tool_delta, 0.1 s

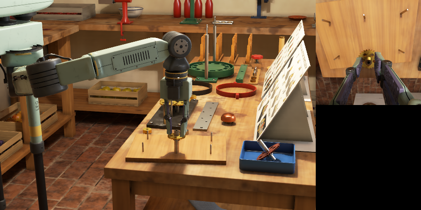R 47 513 1441, 0 100 0, 97 0 -23, 28. Base. Camera 603, 0 29 96, 100 1 0

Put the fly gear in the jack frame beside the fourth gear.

R500500499500500500472 B500500500
